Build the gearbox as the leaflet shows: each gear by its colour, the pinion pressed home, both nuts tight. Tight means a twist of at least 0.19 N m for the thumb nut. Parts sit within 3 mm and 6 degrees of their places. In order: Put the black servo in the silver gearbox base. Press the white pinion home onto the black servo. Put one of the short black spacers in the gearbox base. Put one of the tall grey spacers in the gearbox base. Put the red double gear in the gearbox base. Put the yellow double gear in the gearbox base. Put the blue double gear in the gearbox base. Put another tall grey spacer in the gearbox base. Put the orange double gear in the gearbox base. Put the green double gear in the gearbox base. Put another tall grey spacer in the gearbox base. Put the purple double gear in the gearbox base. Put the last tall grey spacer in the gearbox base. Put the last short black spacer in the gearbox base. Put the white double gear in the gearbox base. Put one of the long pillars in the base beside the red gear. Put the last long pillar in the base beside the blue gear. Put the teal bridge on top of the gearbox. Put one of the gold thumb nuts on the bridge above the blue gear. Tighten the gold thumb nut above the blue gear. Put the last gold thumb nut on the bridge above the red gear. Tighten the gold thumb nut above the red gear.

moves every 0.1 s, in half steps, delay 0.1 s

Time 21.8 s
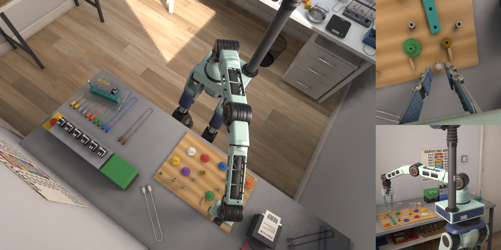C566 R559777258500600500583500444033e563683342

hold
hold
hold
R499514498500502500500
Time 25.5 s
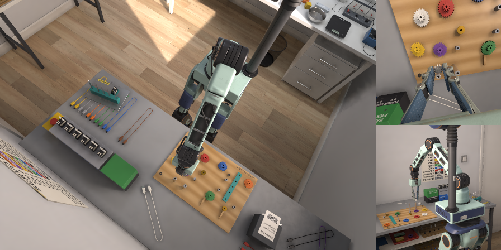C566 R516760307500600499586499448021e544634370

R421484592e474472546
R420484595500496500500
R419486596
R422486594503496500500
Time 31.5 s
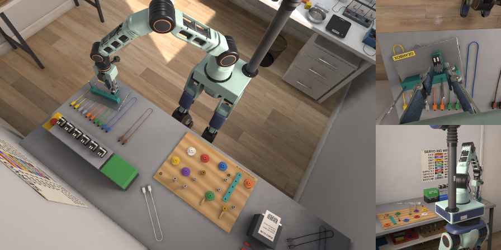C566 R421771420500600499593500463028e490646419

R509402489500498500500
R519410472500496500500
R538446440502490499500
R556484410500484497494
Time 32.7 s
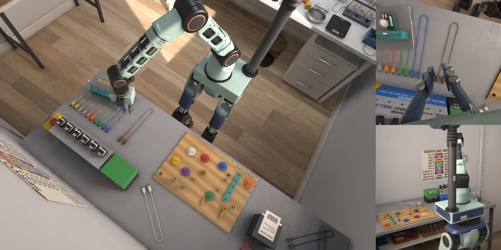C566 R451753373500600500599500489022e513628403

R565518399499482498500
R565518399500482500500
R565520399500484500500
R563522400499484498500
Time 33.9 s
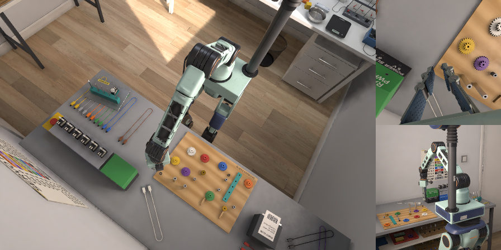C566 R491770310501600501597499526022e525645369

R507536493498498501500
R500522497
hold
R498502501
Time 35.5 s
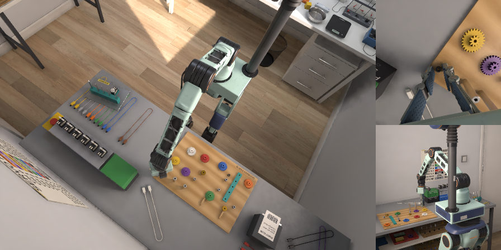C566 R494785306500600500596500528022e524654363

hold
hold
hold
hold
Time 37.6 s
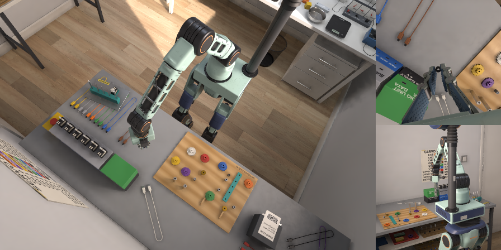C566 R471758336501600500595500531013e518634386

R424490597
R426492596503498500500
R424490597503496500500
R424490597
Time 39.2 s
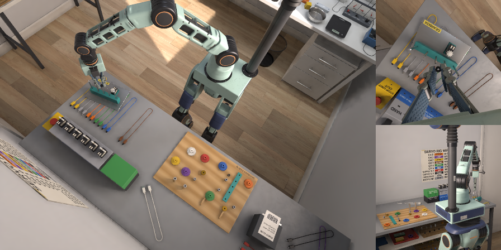C566 R412753414501600500592499538013e490645424

hold
R498502501
hold
hold
R500506500
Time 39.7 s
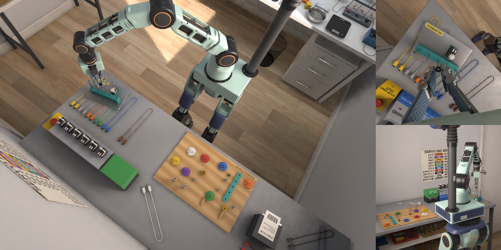C566 R410754415501600500592499539013e489646425

R499510498500502500500
R497512500
R497510500
R500510500
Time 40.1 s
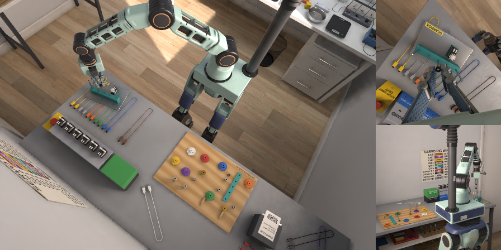C566 R410756415501600500592499538013e488647425

R500508500
R500504500
R500502500
hold
hold
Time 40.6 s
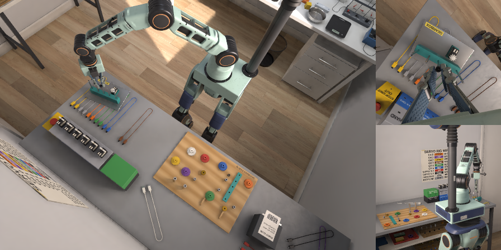C566 R410757415501600500592499538013e488648425

R500512500
R500528500
R500548500
R498560501
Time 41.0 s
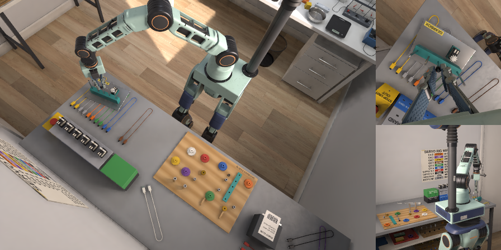C566 R410762415501600500592499538013e487649424

R498556501
R498546501
R500532500
R500520500501500502514
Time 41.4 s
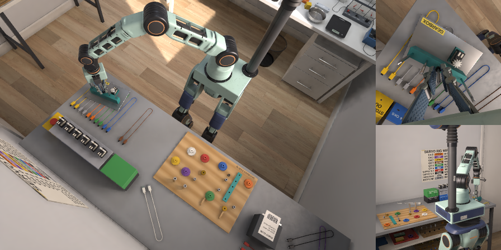C566 R410773415501600500592499538013e483656424

R500508500501500502505
hold
hold
hold
hold
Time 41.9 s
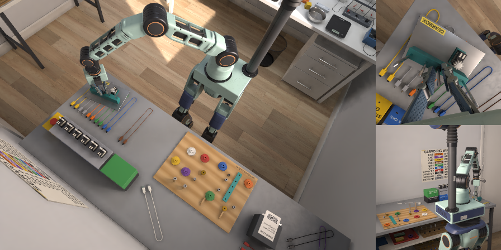C566 R410775415500600500592499538018e483657424

R500484500
R500464500
R500432500
R503408498
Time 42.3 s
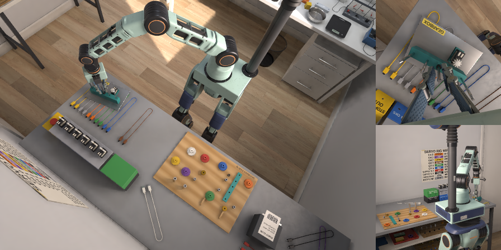C566 R410769415500600500592499538018e484654424

R517402485
R537420469499500498500
R561454444
R585486426
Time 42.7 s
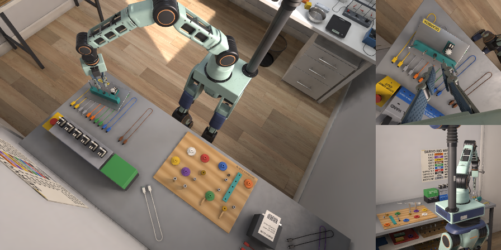C566 R415750410500600500592500538018e492643424

R595504419
R596508421502500499505
R596510421
R596510418499500498500
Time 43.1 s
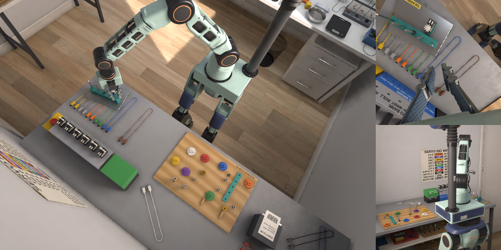C566 R436751393500600500592500538022e503632416

R596510421e546476462
R596510421e545480460
R595510419
R596512421
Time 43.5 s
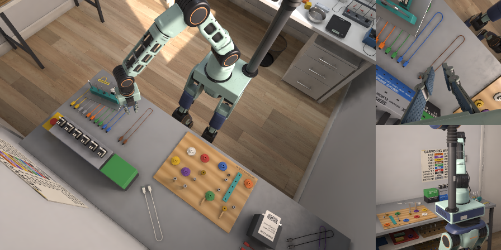C566 R457753375500600500592500538023e514626408

R596512421
R599514418
R596514421
R596514421500502500500
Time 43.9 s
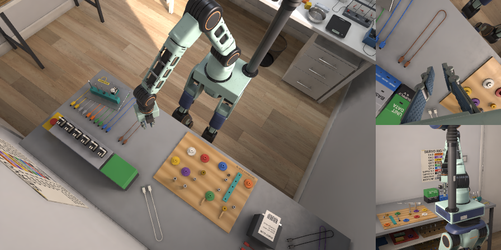C566 R479756357500600500592500538023e522623400

R593512420
R595512419
R595512419
R595514419499500498500
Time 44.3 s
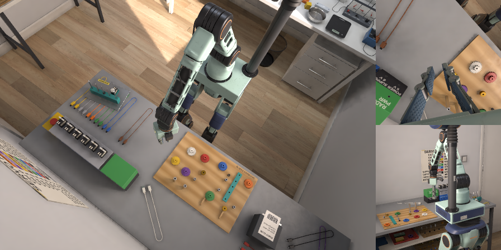C566 R500759339500600500593500537023e530624391

R595516419
R595514419
R596514421
R596516421499500498500
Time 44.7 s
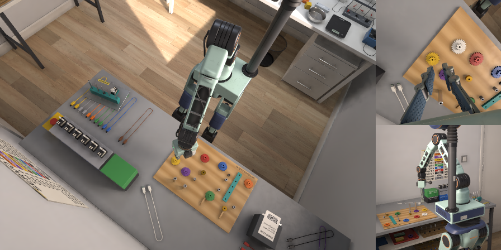C566 R521762321500600500593500537023e538628380

R594516422
R594516422
R596516421
R595518419
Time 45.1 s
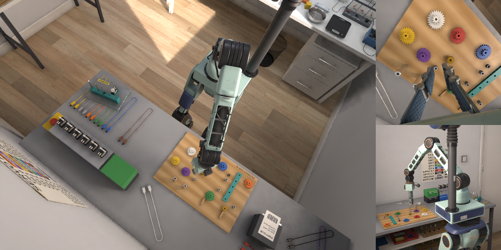C566 R542766304500600500593499537023e547635369

R592518419
R592518419
R595520419
R592522423497502500500
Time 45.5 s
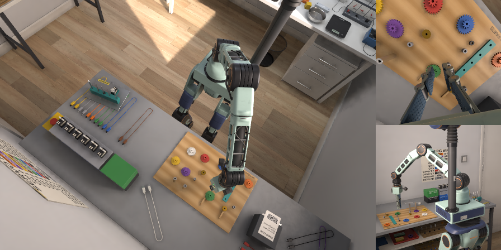C566 R563770286500600501593499537023e558646358

R587522429
R577522436
R561520448
R545520460
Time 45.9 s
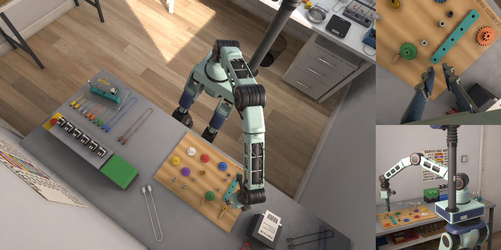C566 R581775271500600501593500536023e568662349

R528518474
R515514487
R505506494
R500502497
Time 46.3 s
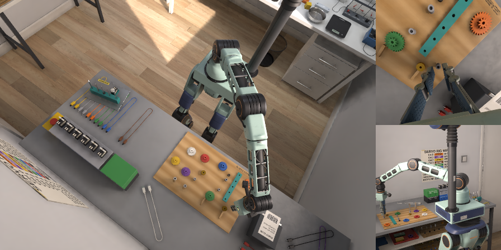C566 R587778266500600500593500536023e572672345

R499500498500500500500
hold
R500500500
R500502500
R498510501
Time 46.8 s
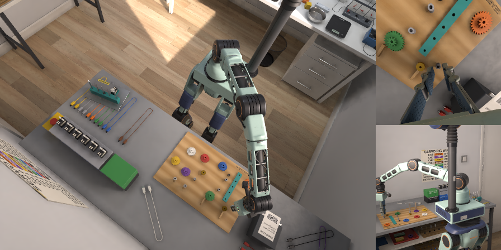C566 R587778266500600500593500536023e573673345

R498518501
R498520501
R500516500
R500512500
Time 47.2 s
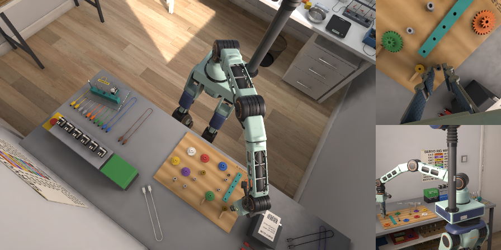C566 R586781266500600500593500536023e572674345

R500508500
R500504500
hold
R500500500500500500485
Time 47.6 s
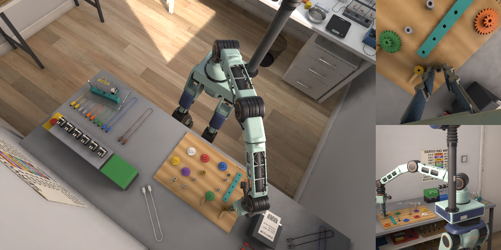C566 R586783266500600500593500536023e573675345

hold
hold
hold
hold
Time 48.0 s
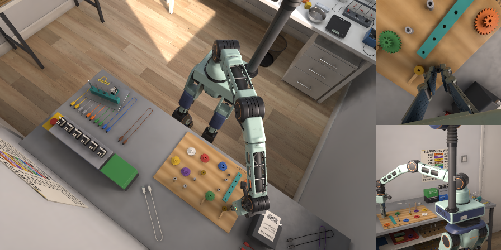C566 R586783266500600500593500536013e573675345

hold
R500452500
R498414501
R500432503
R500480503
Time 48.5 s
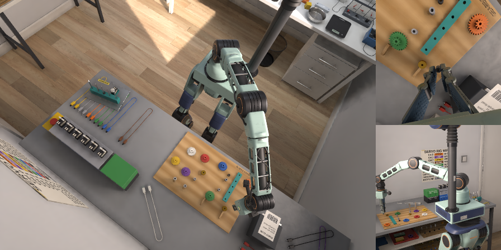C566 R586771266501600499593500536013e572669346

hold
hold
R492488506
R481478514
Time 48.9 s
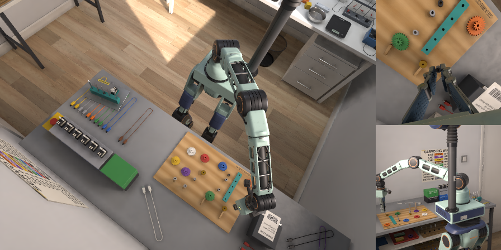C566 R586771267500600500593500536013e572668347

R456470534
R434470555
R414472569e460416544
R406476578
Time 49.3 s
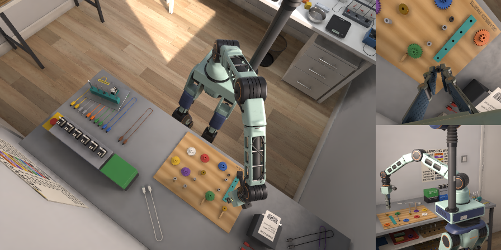C566 R575765276501600499593500536013e567655352

R404480579
R403484580
R404486579503498500500
R406486578
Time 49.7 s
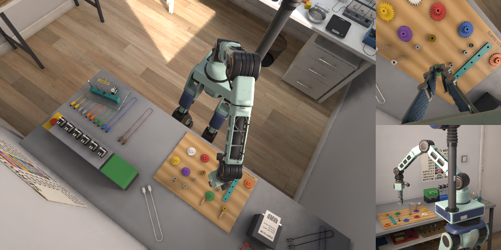C566 R554760293501600499593500536013e556639363

R406486578
R406488578
R406490578
R406492578
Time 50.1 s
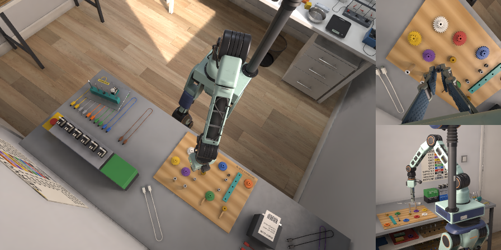C566 R533758310501600499593500537013e547630374

R406492578
R404492579
R404492579
R404494579
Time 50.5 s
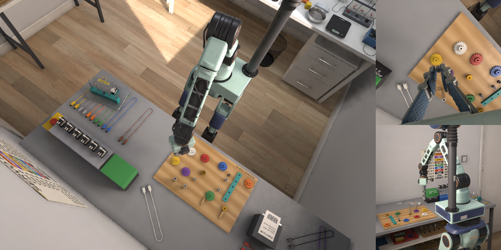C566 R512756328501600499593499537013e538625384

R404494579
R404494579
R403494580
R404494579500498500500
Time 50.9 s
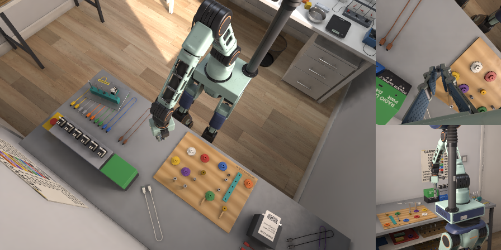C566 R491755346501600500593499537013e530623394

R404494579
R404496579
R403496580501500502500
R404494579e465512523
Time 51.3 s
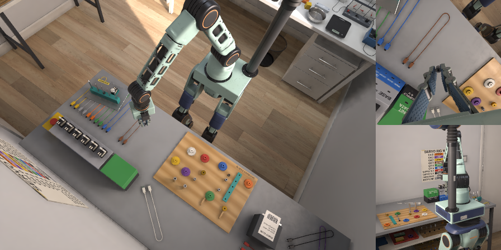C566 R469753363501600499593499538013e521624402

R403494580
R406496578
R406496578
R406496578
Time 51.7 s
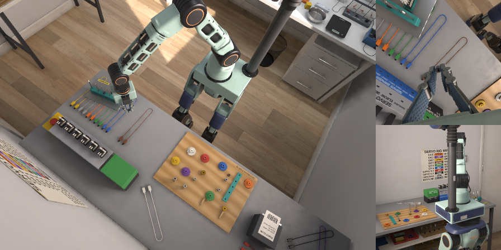C566 R448752381501600500592499538013e512627408

R404496579
R404496579
R403496580
R404498579501498502500
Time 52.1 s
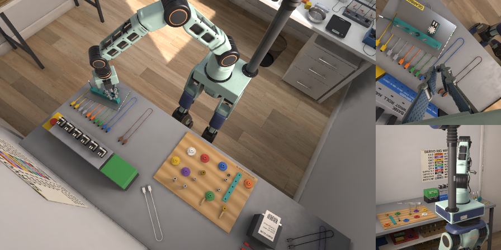C566 R427751398502600500592499538013e500634416

R412498573
R423500564
R438500550
R451502541
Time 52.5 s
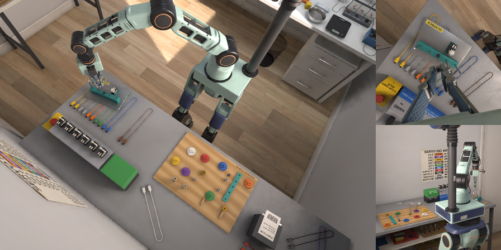C566 R409751414502600500592499539013e489646423

R468504528
R482506516
R492504506
hold
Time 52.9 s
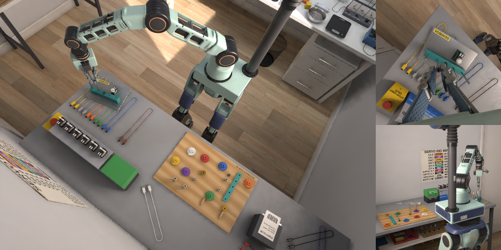C566 R402752419501600500592499539013e485653426

hold
hold
R499506498
R498512497
R498514497
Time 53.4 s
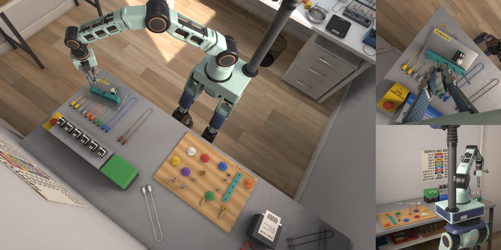C566 R402752419501600500592499539013e484653426

R499510498
R500508500
R500508500
R500506500
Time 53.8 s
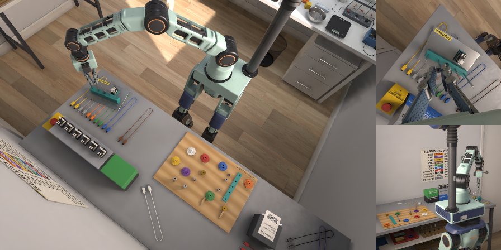C566 R402755418501600500592499539013e484654425

hold
hold
hold
R500512500
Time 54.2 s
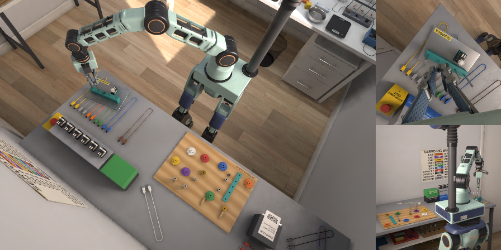C566 R402755418501600500592499539013e484655425

R500526500
R500546500
R500560500
R500558500
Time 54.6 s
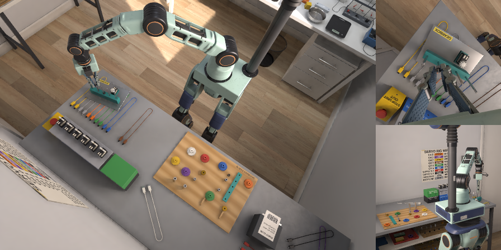C566 R402763418501600500592499539013e482657425

R500546500
R501530502
R500520500500500500514
R500508500500500500505
